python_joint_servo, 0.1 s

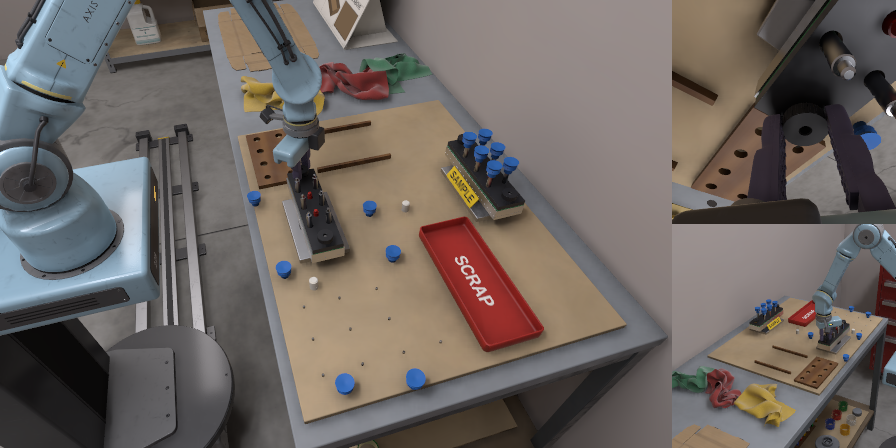R joints -20 39 -10 119 9 27 32, 494 99 95, 0 0 -100, -66 -75 0, 26. Torso joints 530. Base. Camera 368 -617 683, 18 66 -73, 96 -27 -2
arm.servo_j([-0.354, 0.689, -0.169, 2.069, 0.163, 0.466, 0.563])
arm.gripper.move(0.026)
torso.move(0.530)
base.move(0.000, 0.000, 0.000)

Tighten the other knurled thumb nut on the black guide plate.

arm.servo_j([-0.441, 0.706, -0.301, 2.066, 0.349, 0.502, 0.879])
arm.gripper.move(0.017)
